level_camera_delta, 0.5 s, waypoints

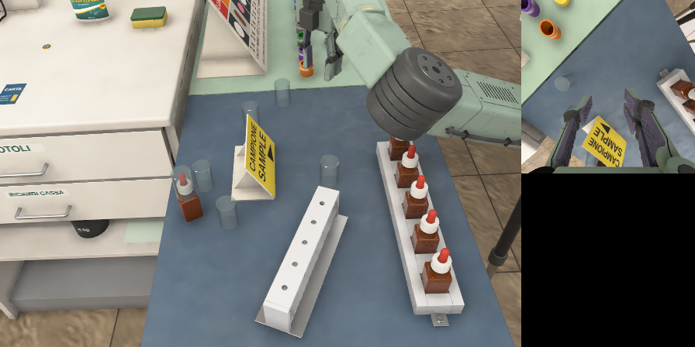R 80 559 858, 0 100 0, 74 0 -67, 52. Base. Camera 715, -6 71 70, 100 8 0

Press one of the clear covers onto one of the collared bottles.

R438525567500433501500 B500500500
